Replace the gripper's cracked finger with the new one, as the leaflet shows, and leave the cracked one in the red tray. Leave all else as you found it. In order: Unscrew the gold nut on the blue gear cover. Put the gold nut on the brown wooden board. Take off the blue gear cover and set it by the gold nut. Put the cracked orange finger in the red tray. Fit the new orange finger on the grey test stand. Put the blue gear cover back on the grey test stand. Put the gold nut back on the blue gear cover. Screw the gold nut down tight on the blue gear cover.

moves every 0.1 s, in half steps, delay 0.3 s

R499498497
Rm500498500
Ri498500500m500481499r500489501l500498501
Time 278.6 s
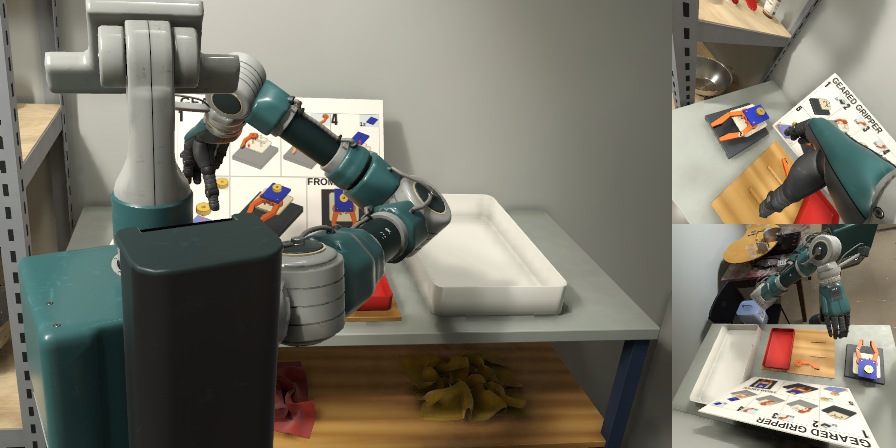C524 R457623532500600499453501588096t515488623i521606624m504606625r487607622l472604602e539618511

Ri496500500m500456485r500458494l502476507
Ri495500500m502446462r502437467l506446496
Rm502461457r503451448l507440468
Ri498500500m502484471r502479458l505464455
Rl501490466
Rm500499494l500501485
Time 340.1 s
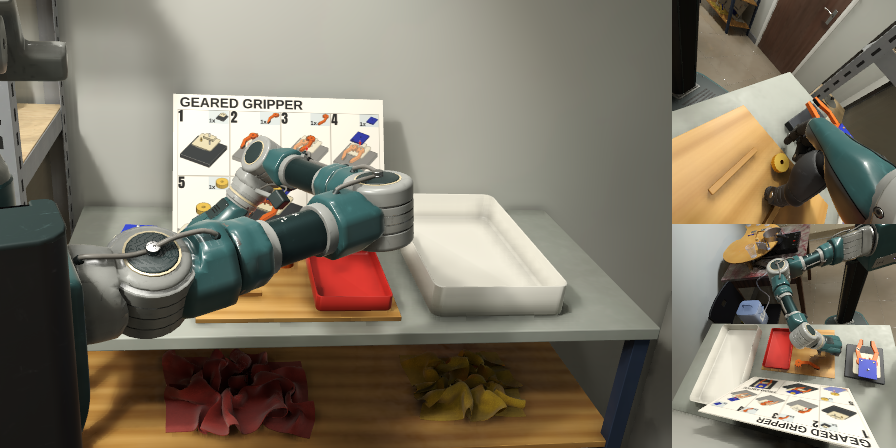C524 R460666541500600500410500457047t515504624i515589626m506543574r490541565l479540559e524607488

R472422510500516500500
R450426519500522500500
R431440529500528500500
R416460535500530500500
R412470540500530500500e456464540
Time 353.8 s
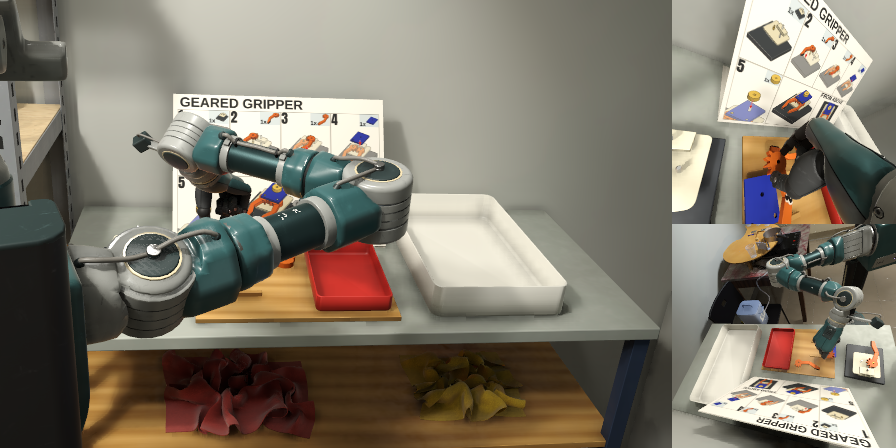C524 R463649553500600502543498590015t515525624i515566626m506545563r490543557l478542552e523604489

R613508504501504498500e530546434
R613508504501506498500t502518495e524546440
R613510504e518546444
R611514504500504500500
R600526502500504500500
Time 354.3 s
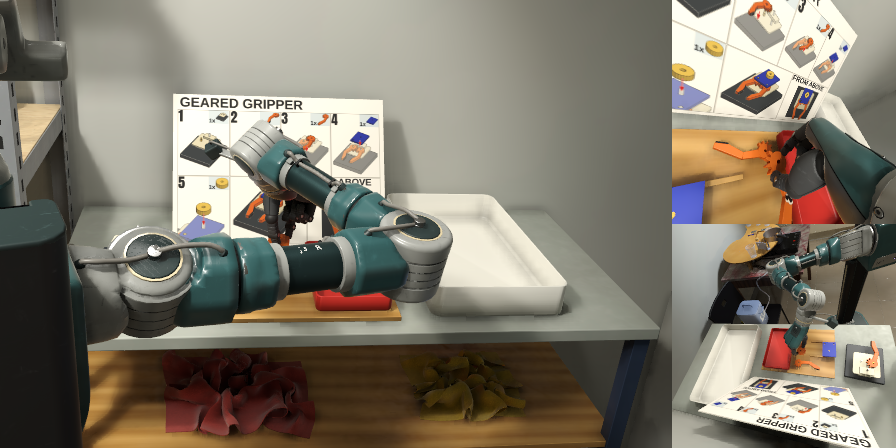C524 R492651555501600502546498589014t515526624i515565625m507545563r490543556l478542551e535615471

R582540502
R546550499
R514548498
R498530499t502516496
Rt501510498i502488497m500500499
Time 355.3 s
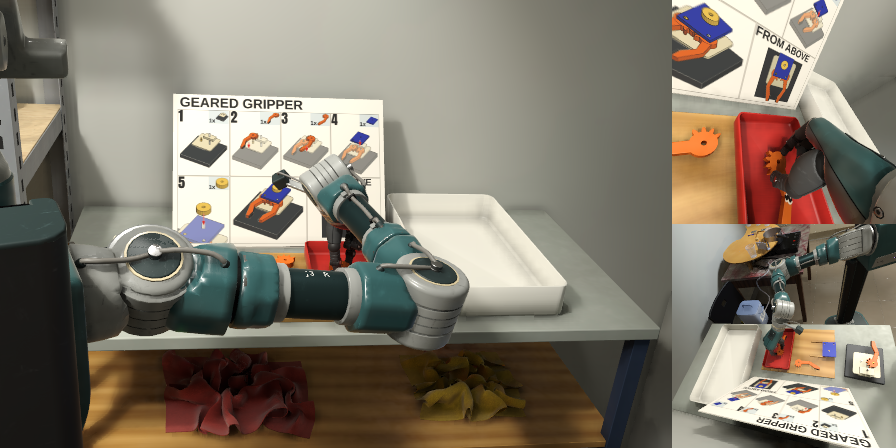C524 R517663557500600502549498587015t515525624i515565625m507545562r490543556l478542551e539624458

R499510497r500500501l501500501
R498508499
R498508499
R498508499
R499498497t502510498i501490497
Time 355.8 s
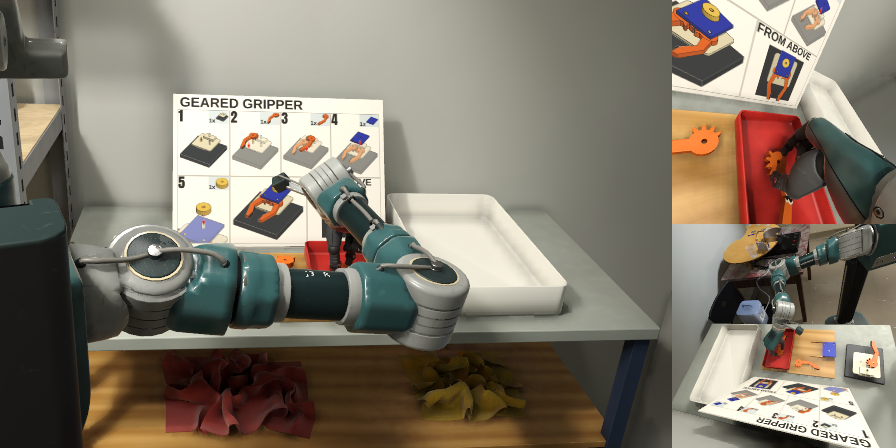C524 R517665556501600502549498587015t515525624i515566625m507545563r490543556l478542551e539624457

Rr500500499
Rt502511498l500500499
hold
hold
hold
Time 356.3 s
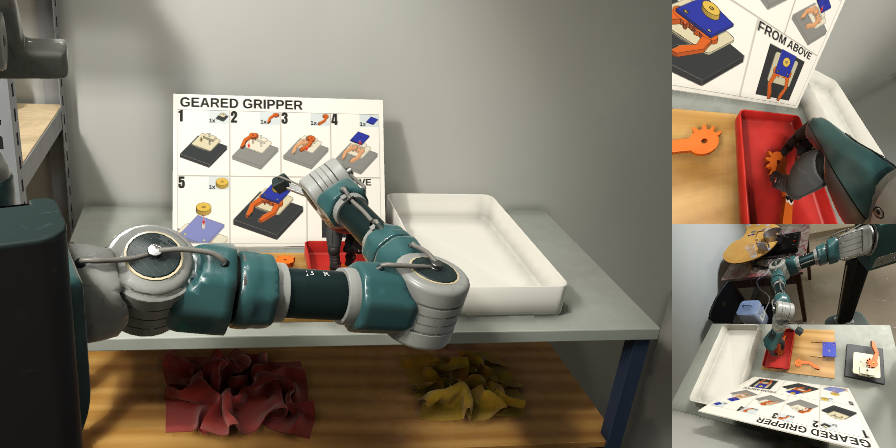C524 R517665557500600502549498587015t515525624i515565625m507545563r490543557l478542552e539624458

Rt501509498i502491498
Rt500504499i500496499
Rt500499500i500501500
Rt500499500
Rt500498500i500501500
Rt500498500i500502500
Rt500495500i500505500r500500501
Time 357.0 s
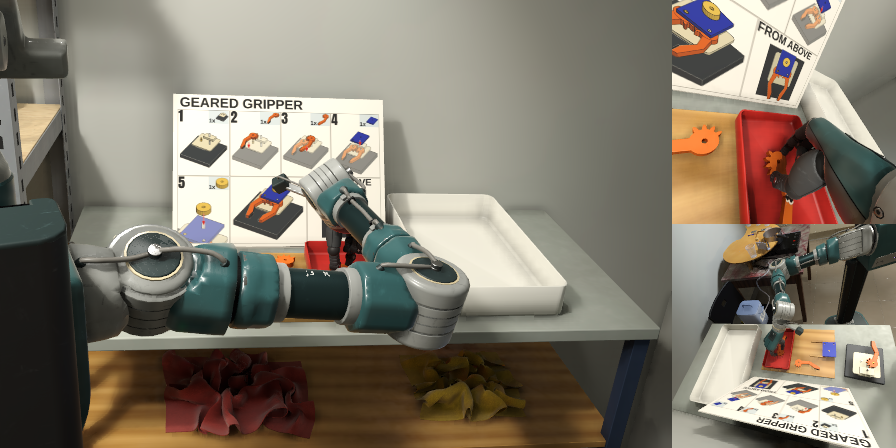C524 R517665557500600502549498587016t515525624i515567625m507545563r490543556l478542551e539624457

Rt500493500i500507500m500499505r500500503l500499501
Rm500498507r500498506l501498505
Rt500498500m500498508r500499503l500499504
Rm500500506r500498505l501499506
hold
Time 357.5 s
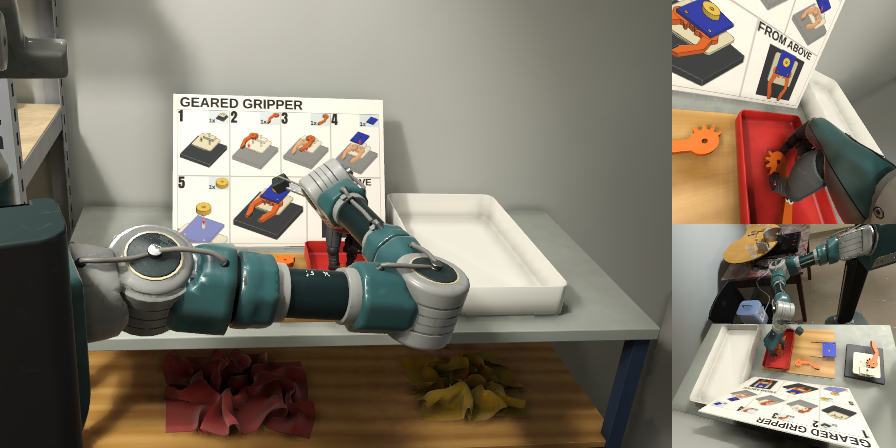C524 R517665557500600502549498587024t515519624i515572625m507545564r490543557l478541551e539624457

R499496497r500498503l501499504
R499478497m500500501r500500502l500500502
R496454498500502500500r500500502
R480442503500524500500t500501500
R461446507500554500500
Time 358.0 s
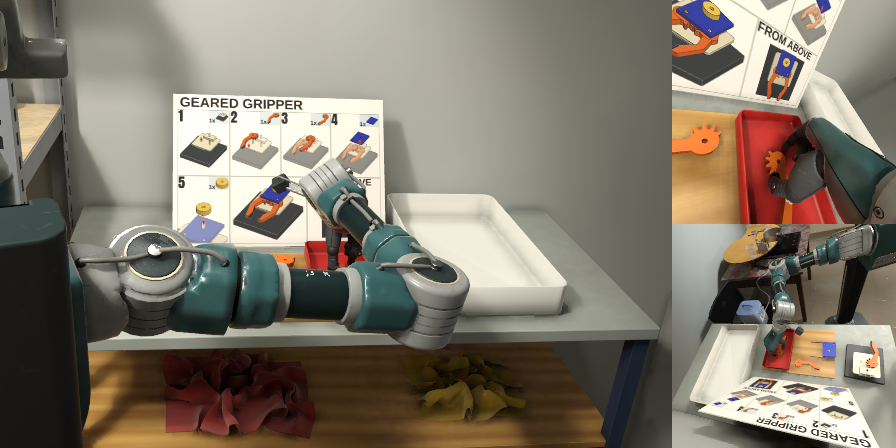C524 R517665556501600502549498587027t515517624i515575625m507544573r490540564l479539559e539624457

R444464512500580500500
R440480512500592500500
R443494511500596500500
R445498510498596499500
R446498508498598499500e420438602
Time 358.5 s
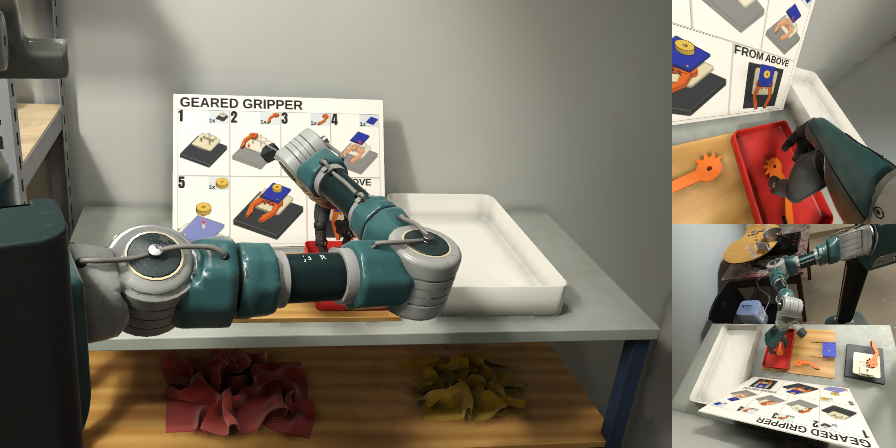C524 R513655557500600502568498573026t515518624i515575625m507543574r490540566l479539560e536617469

R444498509500596500500e413444594
R441496510500590500500e410446582
R441498510500580500500e412454569
R458496507500552500500e437464544
R481498501500524500500e470484518
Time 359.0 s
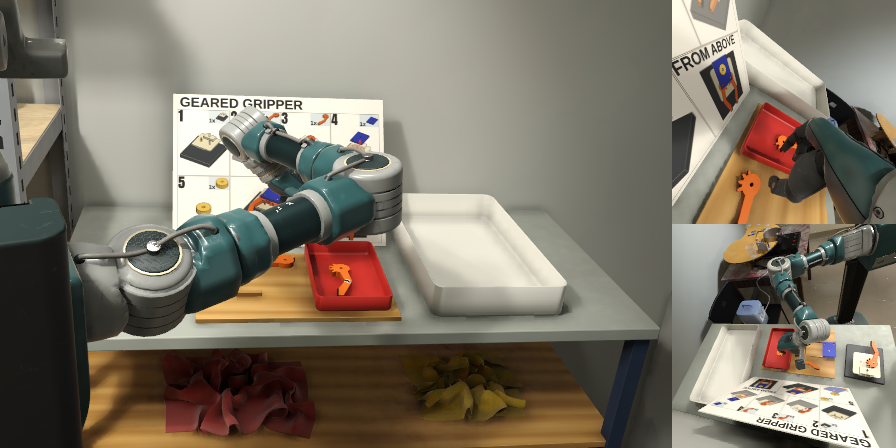C524 R497653561501600500600499492026t515518624i515575625m507543574r490540566l479539560e518601494

Re493500505
hold
hold
R501520498
R504540502500502500500
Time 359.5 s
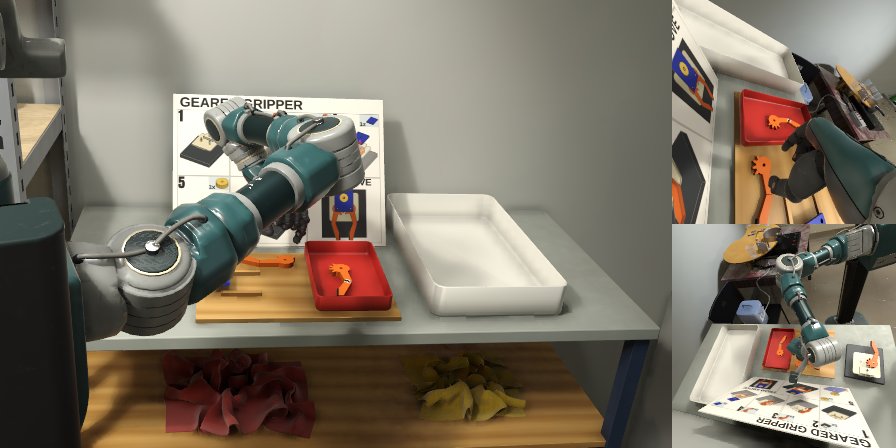C524 R489653562502600499589498455026t515518624i515575625m507543574r490540566l479539560e506594503

R506554501
R504552500500504500500
R502542496
R499528497
hold
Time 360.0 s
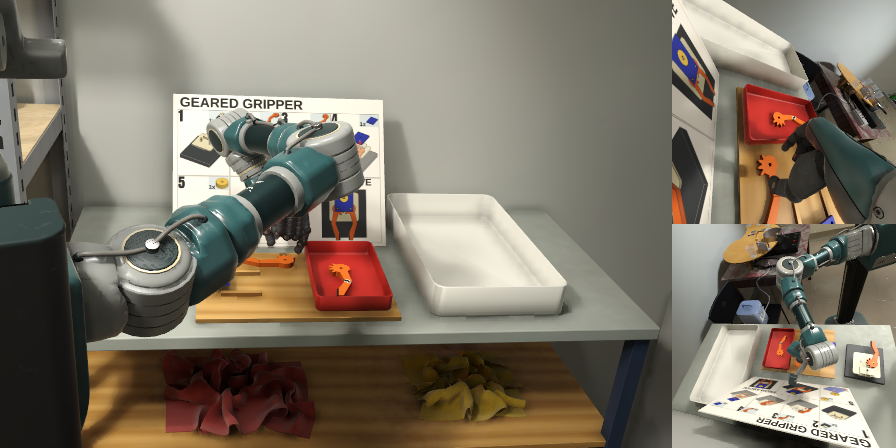C524 R490660563502600499589498454026t515518624i515575625m507543574r490540566l479539560e505597504

hold
R499502497
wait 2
Rt500504500i500494500
Rt500510500i500489500
Rt500503500i500497500
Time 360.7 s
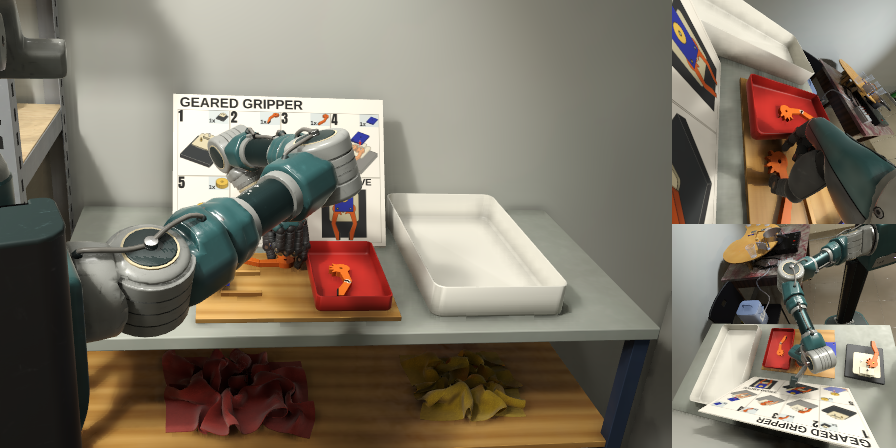C524 R490666563501600499588498453025t515519624i515575625m507543574r490540566l479539560e505599505

Rt500510498i501492498m500500498r500500498l500500498
Rt501517497i502486496m500500497r500500497l501500497
Rt501518496i502484496m500500497r500500497
R500492496m500500497r500500497l501501497
R500478496t501517496i502485496m500500497r500500497
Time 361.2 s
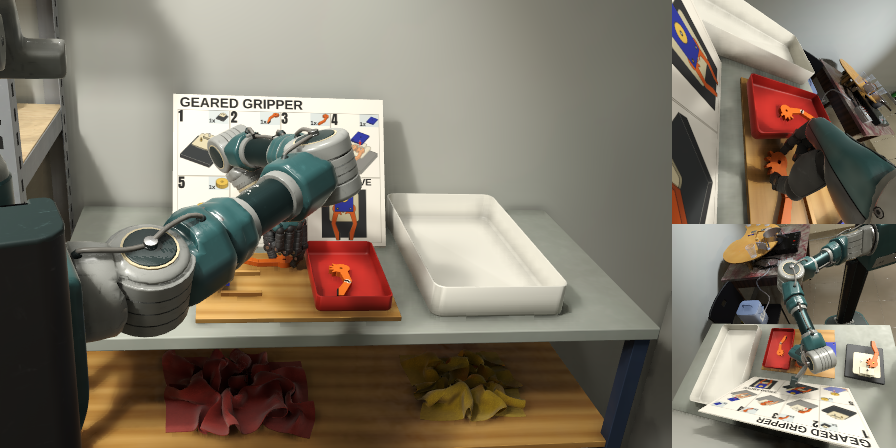C524 R490666563501600499588499453016t515524624i515567625m507544573r490540565l478539559e505599505

R494454495501490498500t502515497i502487497m500500497r500500497l500500498e503480495
R481432493501476498500t501509498i501492498m500500497r500500497l500500498
R457424487500456500500t501507499i501493499m500500497l500500498
R428434483500440500500i501492498m500500497r500501498l500501498
R405452480500426500500t501510498i501490497m500500497r500501498l500501498
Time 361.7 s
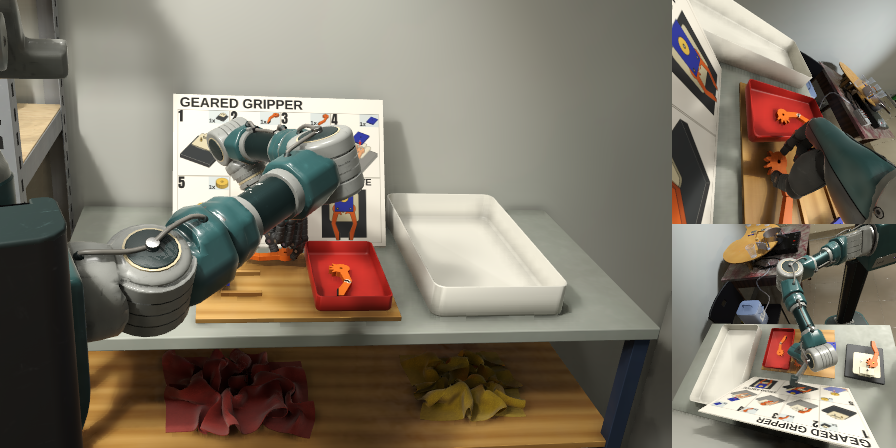C524 R490663563502600499589498454014t515526624i515566625m507544568r490540561l479540555e505597504

R392470478498414499500t502512497i502488496m500501498e494478499
R387480475498408499500t502514496i502488496r500501499l500501499e494480499
R387486475500406500500t501509498i501493498m500501499r500501499l500501499e494482499
R387488475502408501500e493488501
R387488475500410500500t500508499r499502499e492488503
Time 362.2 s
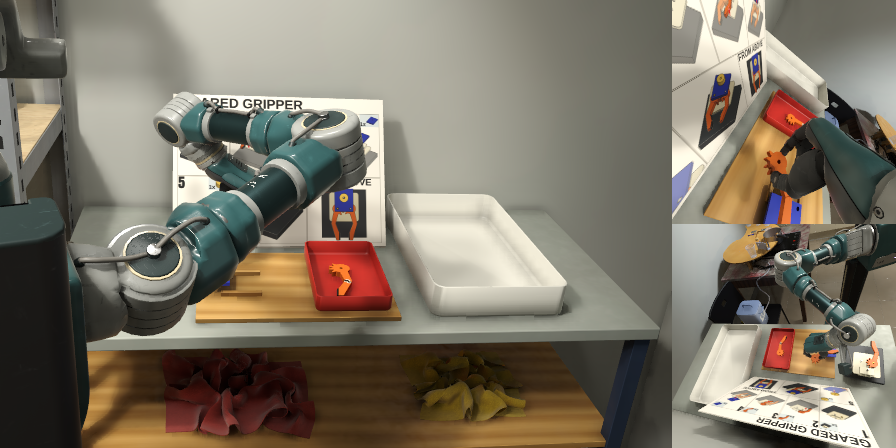C524 R469648558502600500599498515015t515525624i515566625m507544564r490541557l478541552e506591502

R388490473500416500500t501509498i502490498e486488506
R390494477500426500500t501512497i502489497e478490511
R409504480499442502500t501514497i502487497e478494511
R438522486499462502500t501515496i502486496e486502511
R466528491501480503500t501516495i502484495
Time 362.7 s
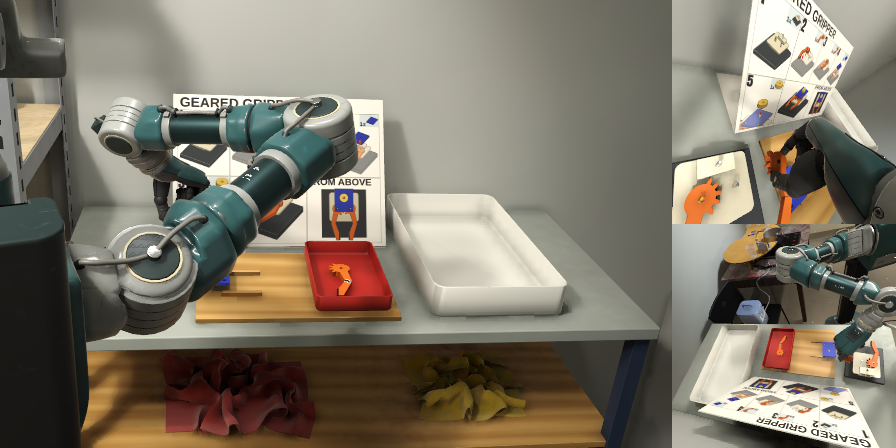C524 R442646552502600502561498579015t515526624i515566625m507545563r490543556l478542551e503587503

R487520495
R496508498t501511497i501489497
Rt501506499i501494499
R501500498500500500500
hold
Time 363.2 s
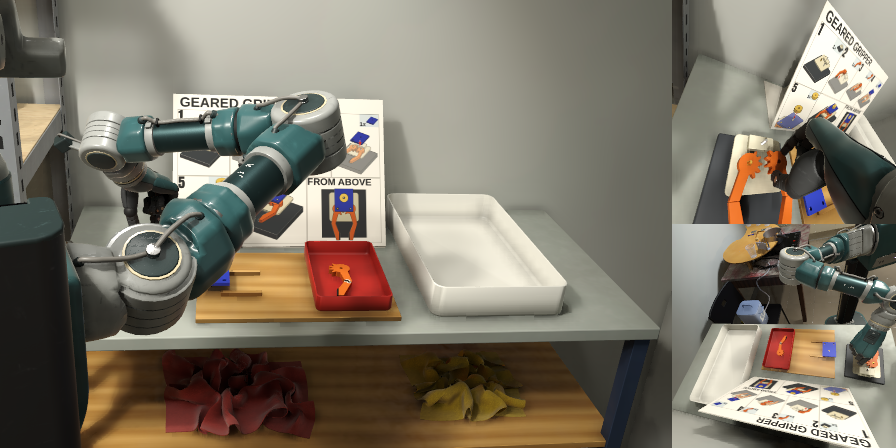C524 R430650550501600502540498592014t515526624i515566625m507545563r490543556l478542551e499587505

Rm500500501
hold
R499498497498504499500
R499498497496508495500
R498500499
R498504499498504499500
R501504498
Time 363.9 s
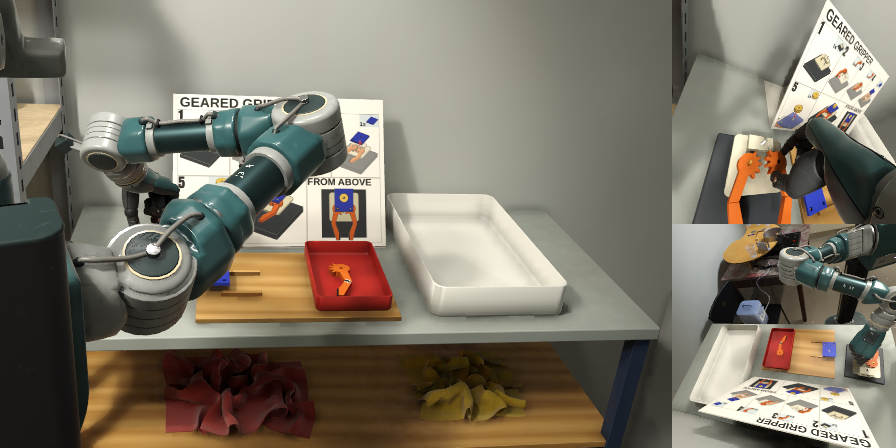C524 R430650550501600502540498592015t515525624i515567625m507545564r490543556l478542551e499587505

R501504498
R499504497
R499506497
R497506496
R499506497
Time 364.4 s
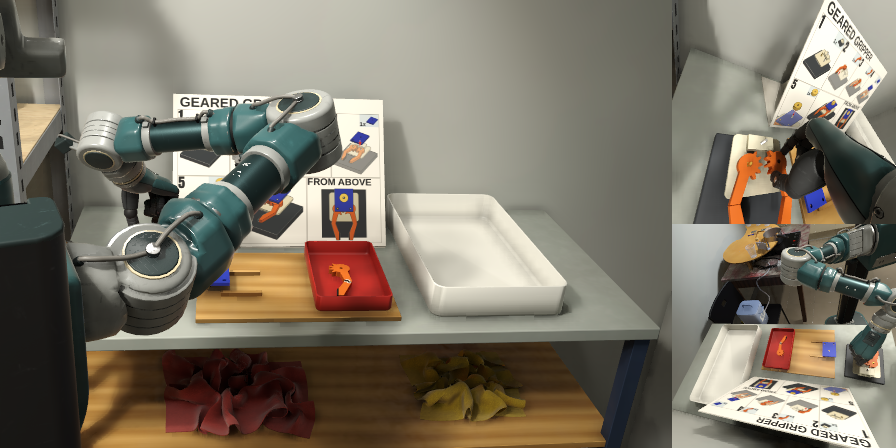C524 R430651550502600499544500590015t515525624i515567625m507545564r490543556l478542551e498587506

R499508497
R499508497
R499508497
R499508497
R499510497
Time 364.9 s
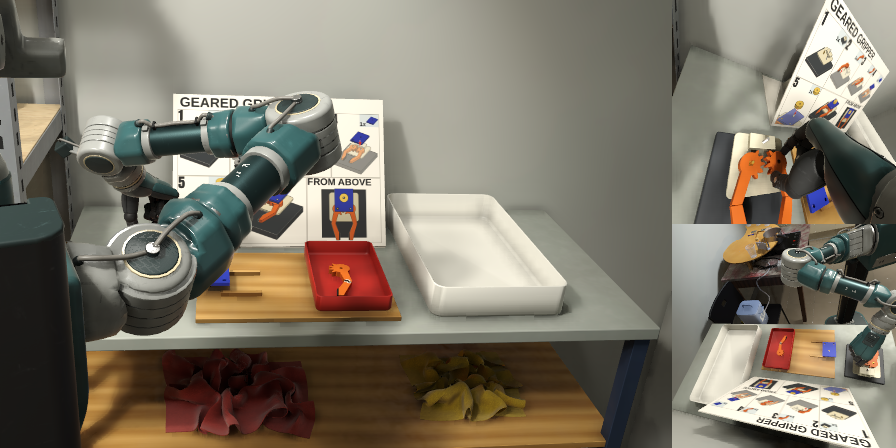C524 R430653550502600499544500590015t515525624i515567625m507545564r490543556l478542551e497587507

R499510497
R499508497
R499506497
hold
R499498497t501509498i502491498
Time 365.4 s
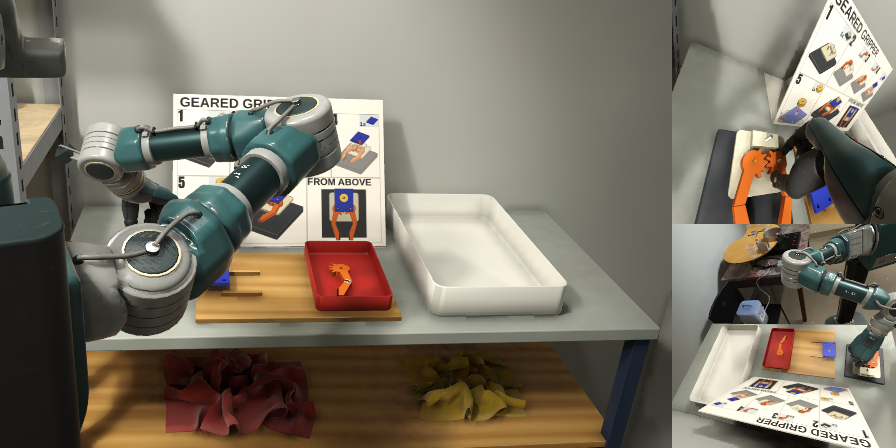C524 R430656550502600499544500590015t515525624i515567625m507545564r490543556l478542551e497588507

Rt501511498i502490498m500500499
hold
Ri501489497
hold
hold
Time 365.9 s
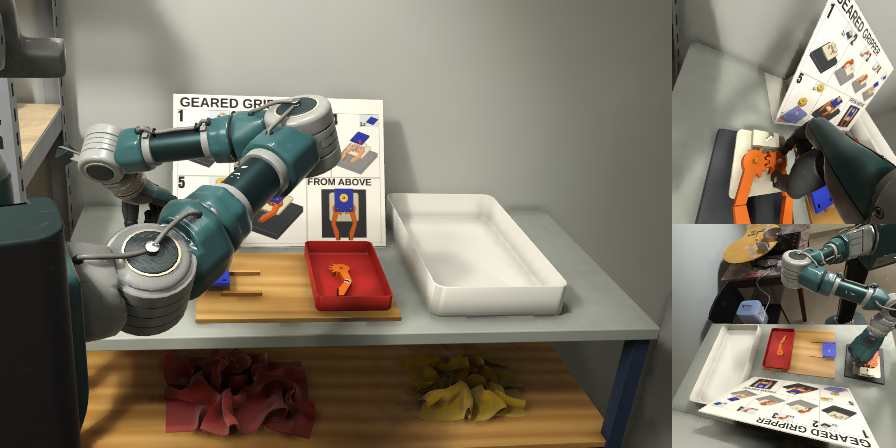C524 R430656550502600499544500590015t515526624i516566625m507545564r490543556l478542551e497589507

Ri501490497
Rt501505499i501495499
Rt500499500i501500500
Ri500501500
Rt500499500i500502500
Rt500498500i500502500
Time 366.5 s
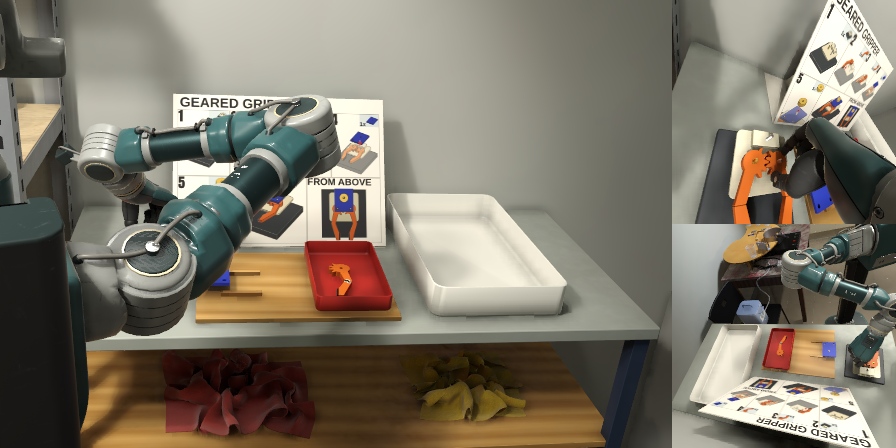C524 R430656550502600499544500590015t515525624i515567625m507545563r490543556l478542551e497589507

Rt500497500i500503500
Rt500495500i500504500m500499505r500500503l500500502
Rt501497500m500498507r500500504l501498505
Rm500498507r500499504l500499503
Rm499500506r500498506l501498505
hold
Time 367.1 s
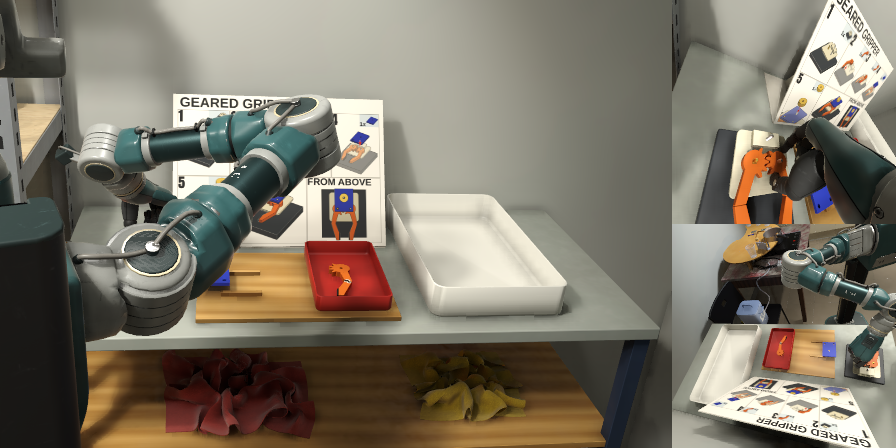C524 R430656550502600499544500590022t515521624i515572625m507544566r490543558l478542552e497589507

R499498497m500501503r500498503
R499484497500498500500r500500502l500500502
R500462496500496500500m500500501r500500502
R513454493500474500500
R532464487500444500500
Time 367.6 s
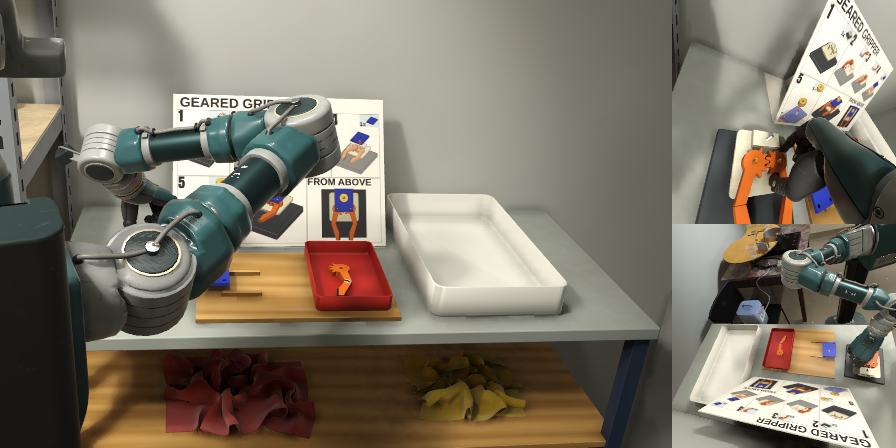C524 R430656550502600499544500590023t515520624i515573625m506543573r490541564l479539558e497589507

R548482482500420500500
R548494482500410500500
R541500483502408501500
R535504484500410500500
R535504484500410500500
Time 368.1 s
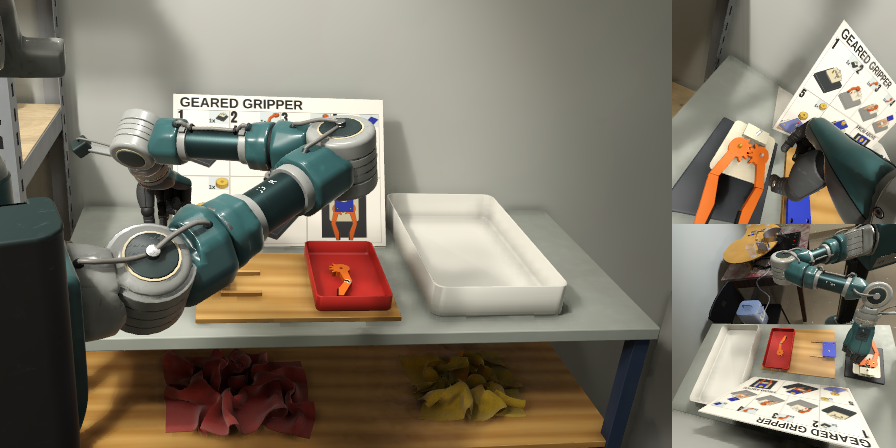C524 R436648548502600499512500599023t515520624i515573625m506543574r490541566l478539560e511593498

R536504487500408500500
R536504487500408500500
R536506487500410500500
R537506485498410499500
R540506485498408499500
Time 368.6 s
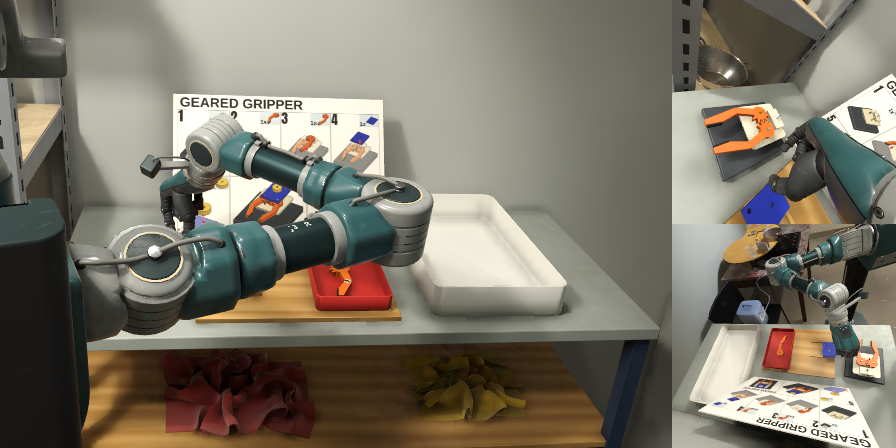C524 R445649545501600501439500579023t515520624i515573625m506543574r490541566l478539560e529608481

R541506483498410499500
R545506483497416501500
R535506484498438499500
R519502490500468500500
hold
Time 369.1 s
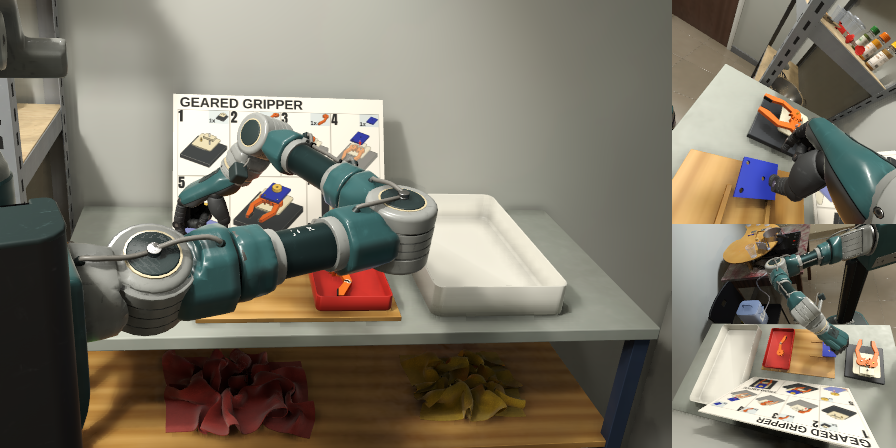C524 R455651542500600500401500514023t515520624i515573625m506543574r490541566l478539560e530610479

hold
R499500497
hold
hold
R499500497
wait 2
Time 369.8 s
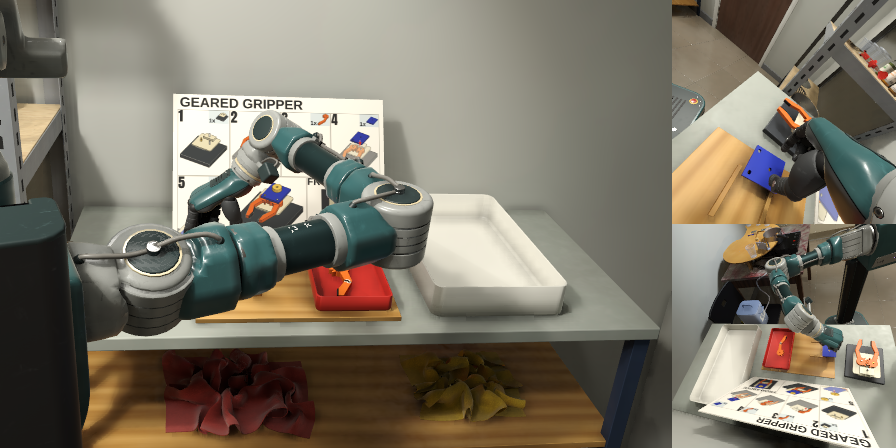C524 R460651541499600500401499486023t515520624i515573625m506543574r490541566l478539560e529609481

R500502496i500501500
R500518496t500494500i500507500
R499536497t500489500i500512500
R499548497500498500500t500486500i500514500
R499548497
R499536497
R499524497
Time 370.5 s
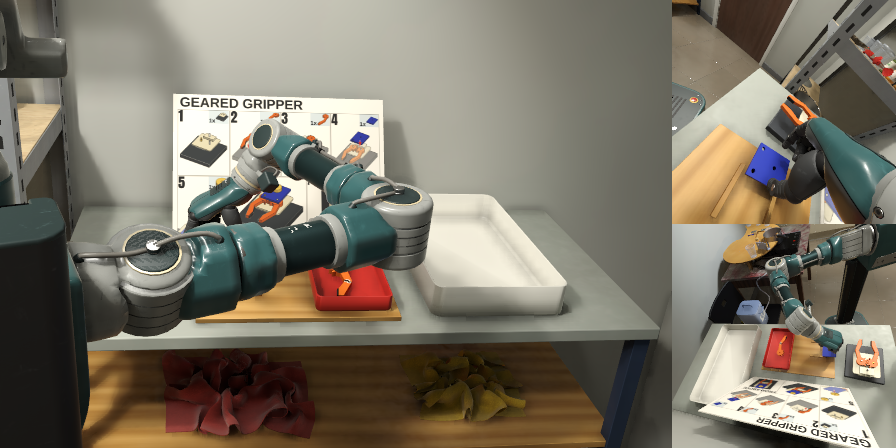C524 R460656541499600500401499486036t515512625i515582625m506543574r490541566l478539560e529609481

R499512497
hold
hold
hold
hold
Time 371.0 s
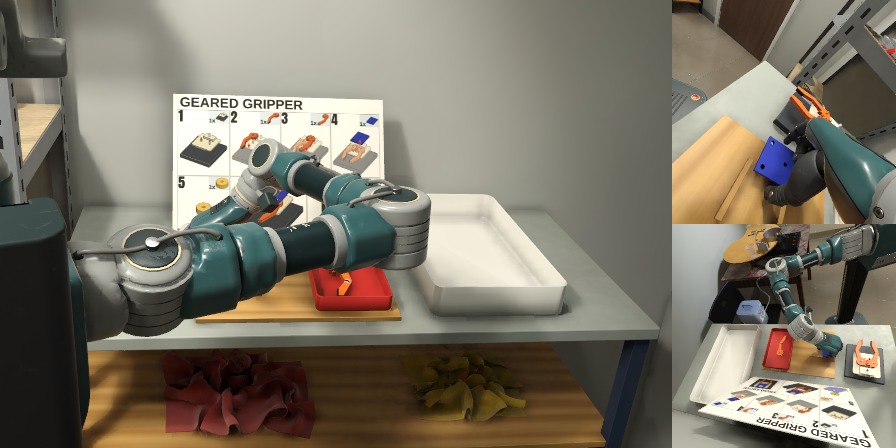C524 R460664541499600500401499485047t515504624i515589625m506543574r490541566l478539560e529610481

hold
R499496497
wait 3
Rt500506500i500494500
Rt500512500i500489500
Rt500504500i500497500
Rt500509500i500492500m500500498r500500498l501500498
Rt501514499i501486499m500500497r500500497
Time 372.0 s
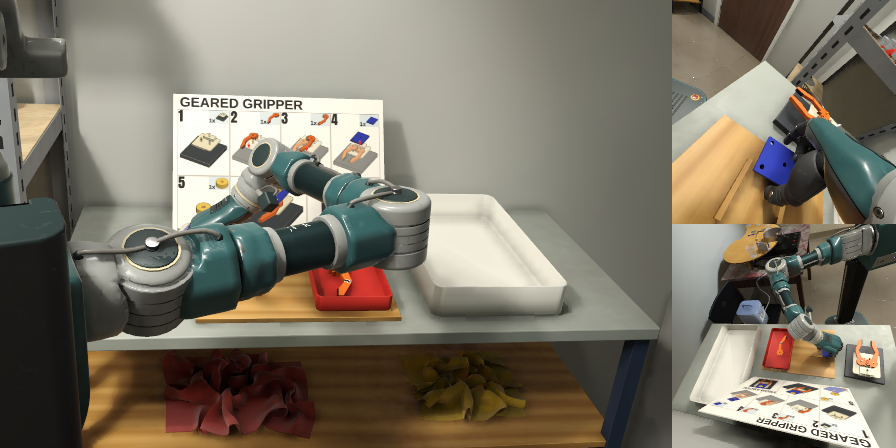C524 R460663541499600500401499485045t515506624i515588625m506543574r490541566l478539560e529610481

Rt501517498i501483498m500500497r500500497l501500497
R499490497t501518497i501482497m500500497r500500497
R497474496t501518497m500500497r500500497l501500498
R490452502m500500497r500500497l501500498
R476434508501504498500m500500497r500500497l500500498
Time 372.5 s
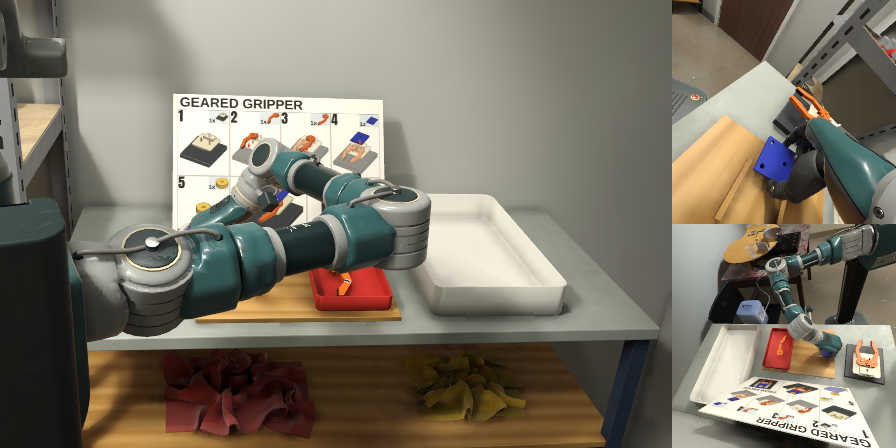C524 R460663541499600500401499485034t515513625i515581626m506543571r490541563l479539557e529610481

R454428519500506500500
R429436528500508500500m500500497r500501497l500500498
R410454539500510500500e448454561
R399468542500510500500e440454563
R399478542500510500500t500518498m500501498r500501498l500501499
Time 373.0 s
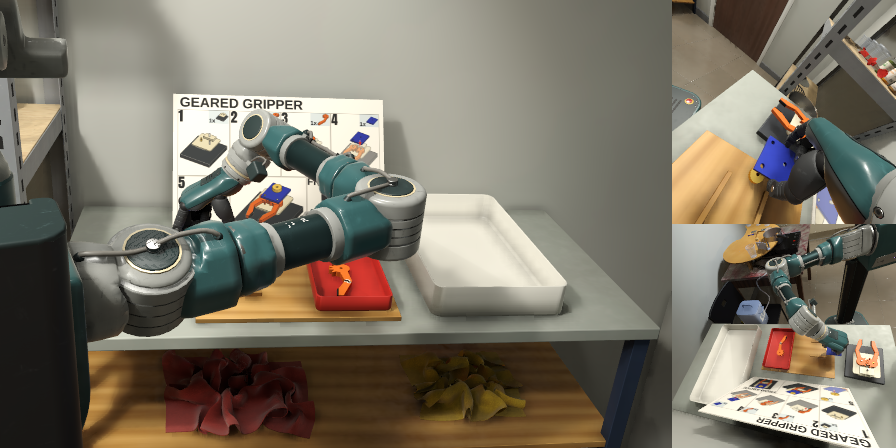C524 R454650543499600500401499488034t516513624i515581625m506544566r490540559l479539554e527607484

R400488540500508500500
R416502535502508501500
R443518522i502483498m500501499r500502499l500501499
R472526510
R492518503
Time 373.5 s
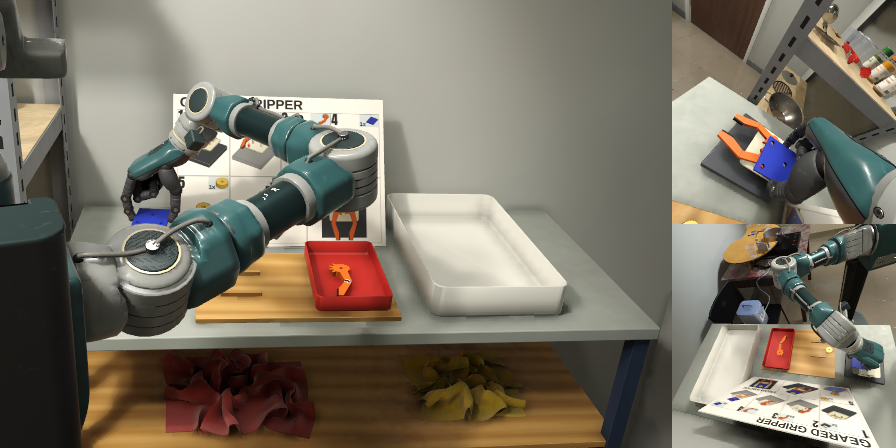C524 R432644553500600499400500495034t515513624i515580625m506544563r490542556l478540552e512597499

R498508499
hold
hold
hold
hold
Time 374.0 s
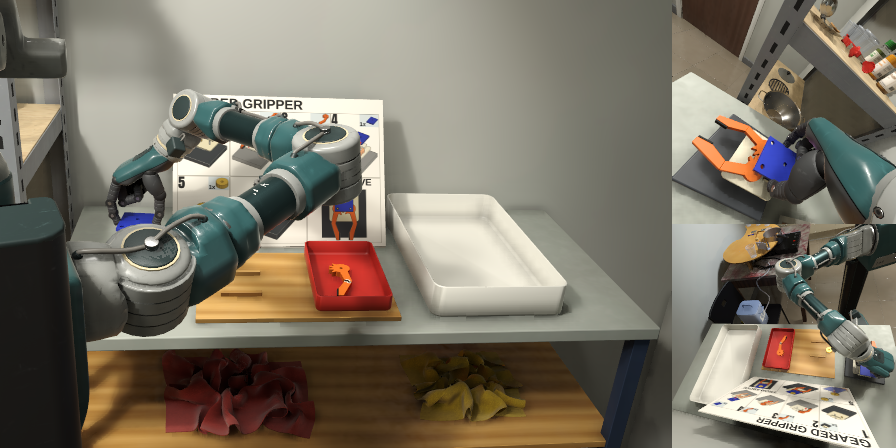C524 R424649557499600500400499497035t515513624i515581625m506545562r490544556l478541551e506597503

R499500497
R499502497500502500500
R498504499
R499504497
R499504497
hold
R499504497
R499506497
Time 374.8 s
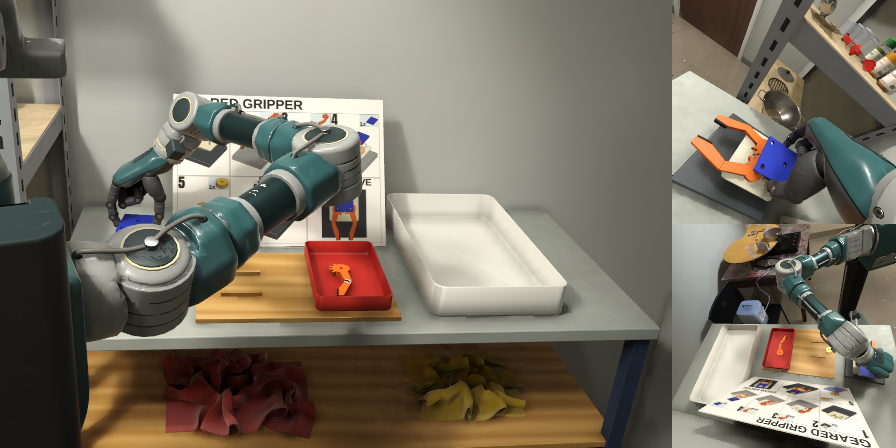C524 R424649557499600499400499498035t515513624i515581625m506545562r490544556l478541551e506597504

R499508497
R499506497
R499506497
R499506497
R499506497
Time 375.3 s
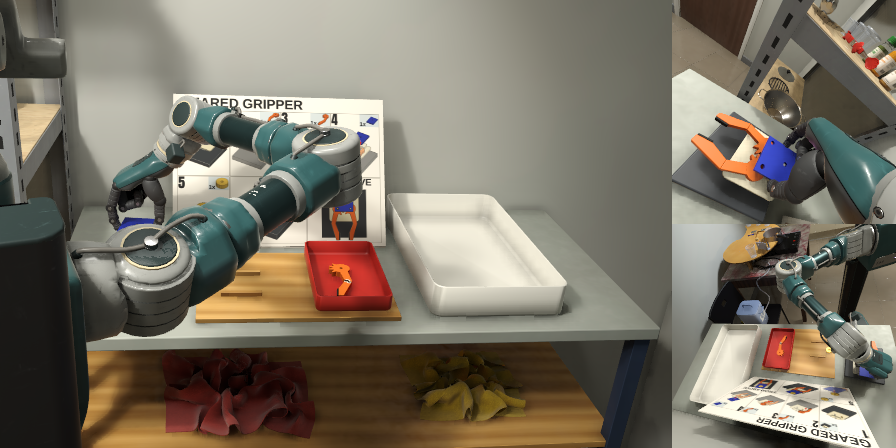C524 R424651557499600499400499498035t515513624i515581625m506545562r490544556l478541551e506598504

R499506497
R499506497
R500508496
R500508496
R499508497
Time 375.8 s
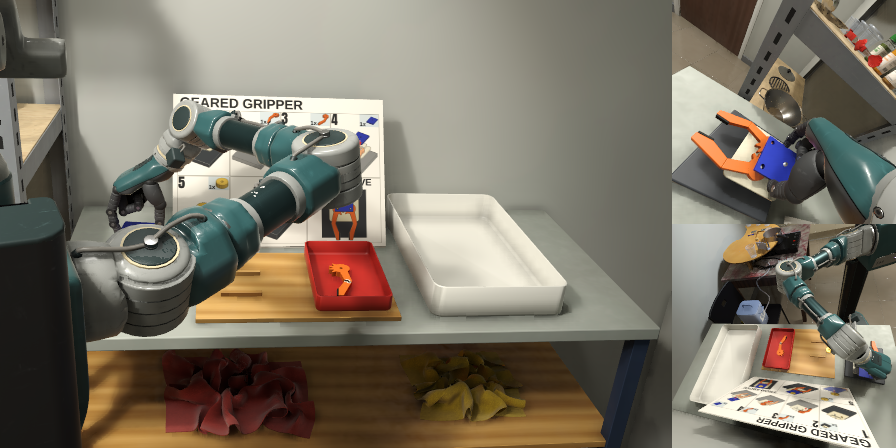C524 R424653557499600499400499498035t515513624i515581625m506545562r490544556l478541551e506599504

Re497494501
hold
hold
hold
Rt501509499i501491499
